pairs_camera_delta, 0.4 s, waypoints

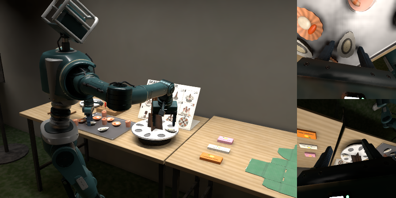R 74 116 1312, -1 80 60, -100 0 -1, 82. L -406 161 1904, -1 95 32, 1 32 -95, 64. Base. Camera 1543, 0 -95 -32

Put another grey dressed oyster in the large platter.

R: position x=+0 y=+0 z=+0 rotation rx=+0.0 ry=-0.1 rz=+0.0 | L: position x=+1 y=+4 z=+1 rotation rx=+0.1 ry=+0.0 rz=+0.0 | base forward=+0 left=+0 turn_left=+0.0
